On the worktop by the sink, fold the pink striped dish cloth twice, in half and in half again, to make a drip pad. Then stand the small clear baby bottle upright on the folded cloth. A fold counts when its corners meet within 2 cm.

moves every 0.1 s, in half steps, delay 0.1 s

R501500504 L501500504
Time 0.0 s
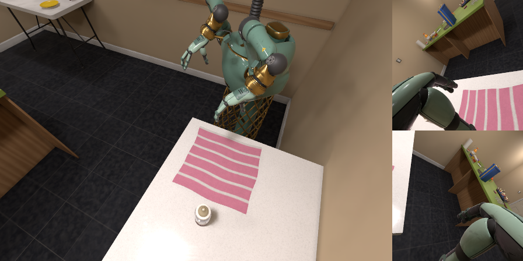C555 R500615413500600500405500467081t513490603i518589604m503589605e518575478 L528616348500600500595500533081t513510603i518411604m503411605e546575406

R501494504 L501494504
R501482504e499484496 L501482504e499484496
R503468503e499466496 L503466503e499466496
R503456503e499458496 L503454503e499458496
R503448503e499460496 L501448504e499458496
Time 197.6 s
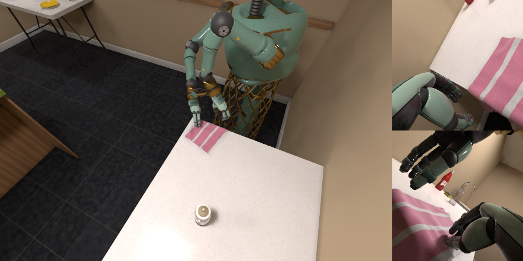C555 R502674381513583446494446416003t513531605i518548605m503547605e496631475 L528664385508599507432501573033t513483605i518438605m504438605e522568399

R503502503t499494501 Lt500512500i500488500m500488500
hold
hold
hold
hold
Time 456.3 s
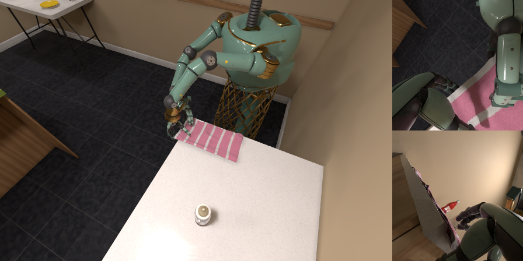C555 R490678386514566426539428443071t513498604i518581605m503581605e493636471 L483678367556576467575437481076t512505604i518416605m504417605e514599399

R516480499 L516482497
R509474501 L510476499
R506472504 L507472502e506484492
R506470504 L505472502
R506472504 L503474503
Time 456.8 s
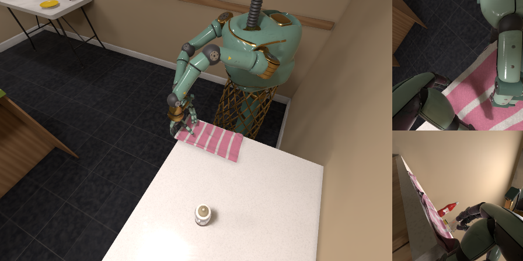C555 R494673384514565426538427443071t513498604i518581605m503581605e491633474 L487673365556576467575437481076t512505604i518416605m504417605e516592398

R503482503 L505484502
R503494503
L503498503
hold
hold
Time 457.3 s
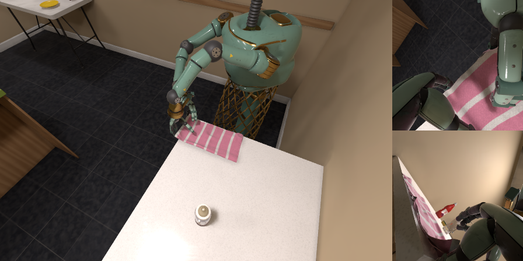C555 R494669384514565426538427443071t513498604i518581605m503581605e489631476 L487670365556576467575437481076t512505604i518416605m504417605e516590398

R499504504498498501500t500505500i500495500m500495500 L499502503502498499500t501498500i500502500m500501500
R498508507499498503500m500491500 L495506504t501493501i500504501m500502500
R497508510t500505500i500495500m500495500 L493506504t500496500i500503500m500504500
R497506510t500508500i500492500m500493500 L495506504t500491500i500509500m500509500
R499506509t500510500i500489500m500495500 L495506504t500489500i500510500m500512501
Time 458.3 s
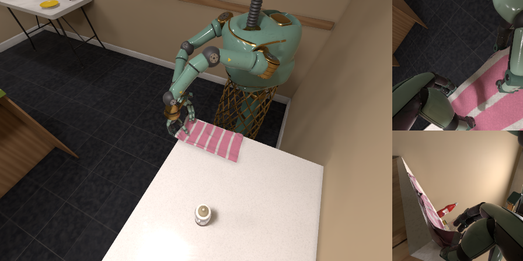C555 R492672387514565425539427444040t513513605i518566605m504565606e490633476 L483673366557576468575436481037t513486605i518435606m504436605e515595397

R499506509t500511500i500488500m500487500 L496506506t500490500i500507500m500506500
R501504510t500504500i500495500m500494500 L498506505t500496500i500507500m500505500
R501504510t500504500i500494500m500494500 L498504505t500496500i500507500m500505500
Rt500504500i500495500m500494500 L499502504t500495500i500507500m500506500
R502502506 Li500507500m500506500
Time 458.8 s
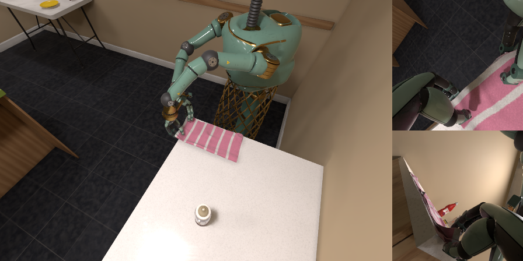C555 R491674389514565425539427444022t513521605i518556605m504555606e490634477 L481674367557576468575436481015t513475605i518448606m504447606e514598396

Rt500505500i500494500m500494500 L503500501t500495500i500507500m500506500
R503498503t500506500i500494500m500494500 Lt500494500i500508499m500506500
Rt500506500i500494500m500494500 Lt500494500i500508498m500506500
Rt500506499i500494499m500493499 Lt500494500m500506500
Rt500506499i500494499m500493499 Lt500492499m500506499
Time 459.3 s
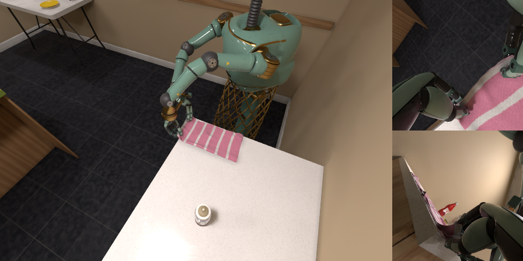C555 R491674389514565425539427444005t513529605i518547606m504545606e490634477 L480675367557576468575436481000t513469605i518457606m504455606e514599396

Rt500505500i500495499 Lt500492497i499505498m500503498
Rt500505500i500495499 Lt501484495i498510496m500505497
Rt500501499i500495498 Lt502478491i497515493m500507496
R506498504t500510497i499494498m500495498 Lt502477491i498516493
Rt501517494i498491496m501492496
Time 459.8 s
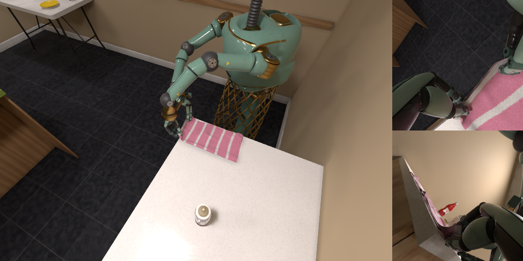C555 R491674389514565425539427444000t513530606i518542606m503541607e490634477 L480675367557576468575436481000t512468606i518457606m503459605e514599396

Rt502523491i498488494m501491495
R503498503
hold
hold
R503496503 L505496502
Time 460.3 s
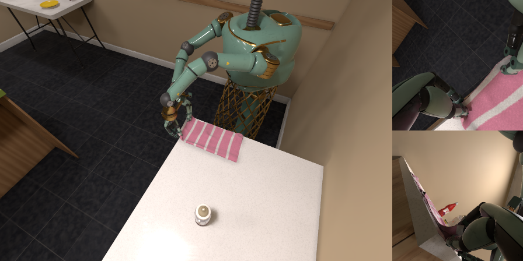C555 R491674389514565425539427444000t512531605i515543605m504540606e490634477 L480675367557576468575436481000t512467606i517458605m502460605e514599396

R499482504504500505500i501487495 L501482504502500506500
R494466506506500513500 L496466506505500513500
R488456508510500518500 L490454508508502518500
R484450510511500520500 L486450509509502520500
R480450511509500520500 L482450510510500522500
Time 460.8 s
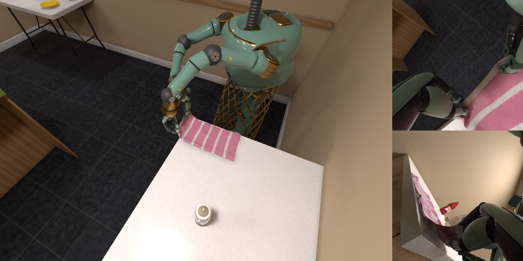C555 R488667390507571430546435439000t512531605i516542605m504540606e487627479 L477667368548583471581445478000t512467606i517458605m502460605e516592396

R477454514509500520500 L479452513509500520500
R476454517509500520500 L477454514509500520500
R476456517509500520500 L477456514508500518500
R477460514508500516500 L480460515510500516500
R483466512506500513500 L484466514507500514500
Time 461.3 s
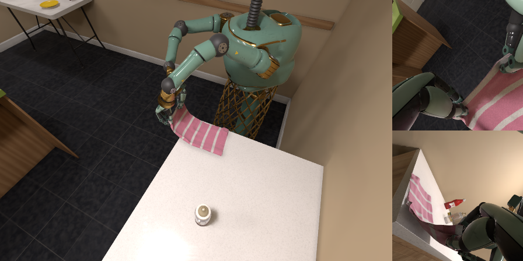C555 R481655393493576436557450434000t512531605i516542605m504540606e483611483 L470655371532592478589463474000t512467606i517458605m502460605e520582394

R492480509505500509500 L492480507505500509500
R499494504
hold
hold
hold
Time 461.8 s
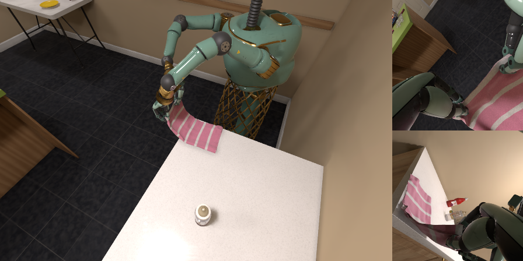C555 R478652394489578438559455433000t512531605i516542605m504540606e483605483 L468651372527594481591469473000t512467606i517458605m502460605e522580393

hold
R509486501503498508500 L510486499504498511500
R514474497505498515500 L515474495510496522500
R525470492508498518500 L528470488511496526500
R533476486509496520500 L540476482512496528500
R542486481510494522500 L548484475514494527500
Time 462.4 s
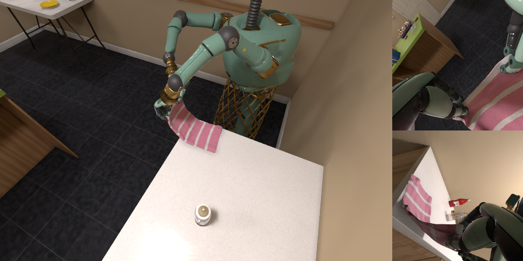C555 R480647393483579441564463432000t512531605i516542605m504540606e484598482 L470647371515598487595482473000t512467606i517458605m502460605e528573389

R549492477509494520500 L554492473513494525500
R551498476508494518500 L558500472511494526500
R552500478506496519500 L559502474511496526500
R553504482506496519500 L558506478510496522500
R554508486506496517500 L557510481507496521500
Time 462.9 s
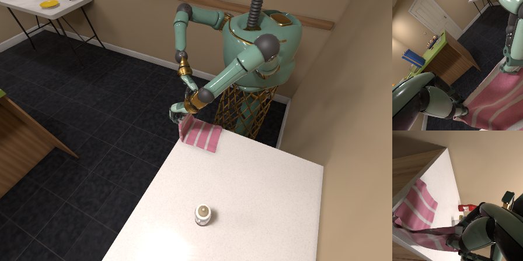C555 R493645387470579446572482433000t513531605i516542605m504540606e489589473 L483645364489599499597510478000t512467606i517458605m502460605e552570366

R552514486505498515500 L557514482507498521500
R550518487505498513500 L554518484509498520500
R539516491503498509500 L542518488507498514500
R530514494502498506500 L532516493503500509500e532530489
R522514497502498506500 L527516499504500505500e510506499
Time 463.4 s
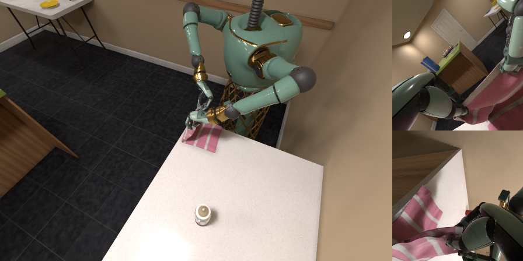C555 R505649382461577449576496435000t513531605i516542605m504540606e496585463 L496649359470595506593531482000t512467606i517458605m502460605e576584352

R520514497502498506500 L525516498504500507500e491484505
R526516495502498506500 L526516491501498510500e493488504
R531520492502498506500 L529518486500496513500e498500501
R523514494 L525512492501498508500e497502499
R511504501501500502500 Le496500499
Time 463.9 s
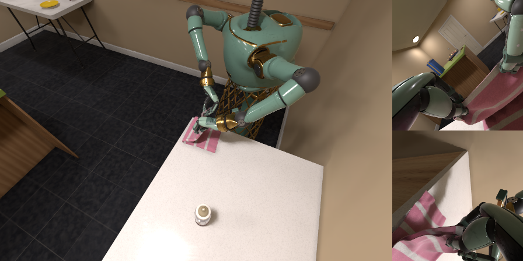C555 R512654380457576450577501436000t513531605i516542605m504540606e500586457 L503654356462592508591539484000t512467606i517458605m502460605e578584353

L504500505500500500500
hold
hold
L501500504
hold
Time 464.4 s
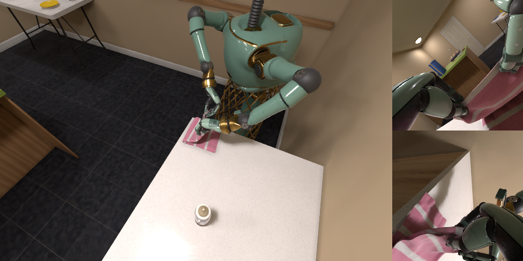C555 R513654379457575451577502436000t513531605i516542605m504540606e501586456 L504654356461592509590540484000t512467606i517458605m502460605e579584353

R501502504
hold
hold
hold
hold
hold
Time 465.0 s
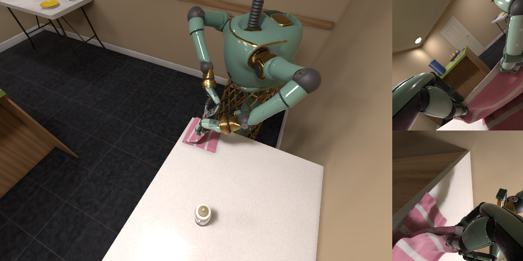C555 R512655379457575450577502436000t513531605i516542605m504540606e501586456 L504655356461592509590540484000t512467606i517458605m502460605e579584353

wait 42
R509508501501500502500 L511510502501498504500e494506496
R518518498501498504500 L521518499502498506500e496508495
R522522497501496504500 L524522496503498508500e494510494
R522524497501498504500 L524524496503498508500e489514493
R522526497501498504500 L525526498503496508500e489516491
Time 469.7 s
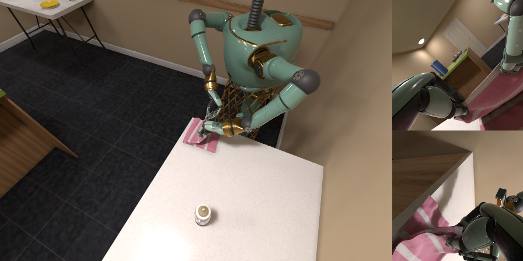C555 R515658378456575450578504437000t513531605i516542605m504540606e502588454 L507658355457590509589544486000t512467606i517458605m502460605e578585352

R521526499502498506500e504528482 L525526498502496506500e490520491
R519526500501498504500e496538489 L522526497500498506500e492522490
R516528499501498504500e493542492 L520526497500498506500
R516528499501496504500e495544491 L518528498501498504500e518538490
R517528500e496546493 L518528498501498504500e531542492
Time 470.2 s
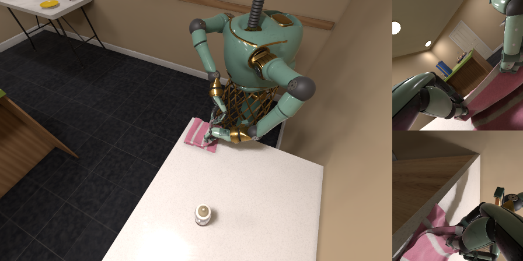C555 R520665377454574451579508439000t513531605i516542605m504540606e502596450 L513665353451587510586550489000t512467606i517458605m502460605e577590350

R516526499501498502500e498544494 L518526498501498504500e525542493
R513522500e501540496 L515524501501498502500e520534495
R508514504499500503500 L510514503
hold
hold
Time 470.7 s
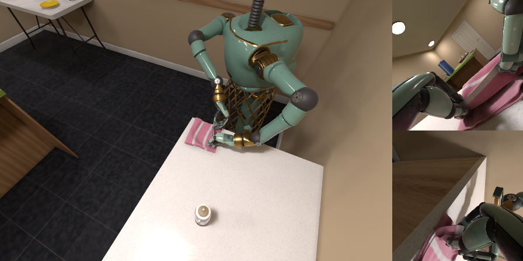C555 R524672375453573450580510440000t513531605i516542605m504540606e500607450 L517672352449585510585552491000t512467606i517458605m502460605e582599349

hold
L501498504501500502500
hold
hold
hold
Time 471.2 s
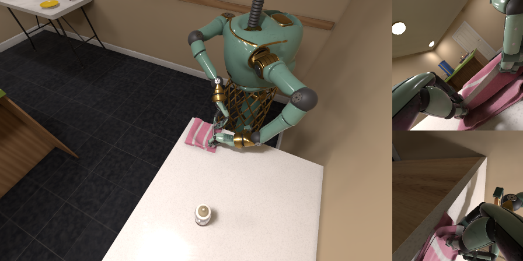C555 R524672376453573450580510440000t513531605i516542605m504540606e500607450 L517672352448585510585552491000t512467606i517458605m502460605e583599348

hold
R501500504
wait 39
R507500502t502521492m500492496 L504496501498500494500t503478491i499515493m502504497
R511500502t501515495i501492497m499496497e506508494 L508494499497500491500t502484494i500510496m501502498
R513498502t500500498i502506500m499510499e503512497 L508492499496500489500t501500498i501496500m500491500e484476503
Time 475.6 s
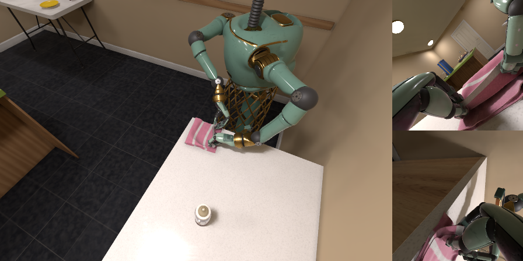C555 R524672375453573450580510440000t513531605i516542605m506540606e501607450 L517671351451587509586550491000t512467606i518458606m503460605e582598349

R511498502t500502499i501505500m499506499e503514497 L508494499496500489500t500499499m500496500e480474503
R511500502t500492499i501513499m499514499e505514496 L506494500496500489500t500509499i499486500m501487501e480478503
R511500501t500496500i500507500m499505500e506514494 L506494500496500489500t501505500i499493500m501495501
R513500500t500489500i500511500m499510500e505514496 L506494500496500489500t500511500i499489499m500490500
R513498500t500484500i500515500m500515500e505514496 L506496500496498489500t500516500i500486500m500485500e480482505
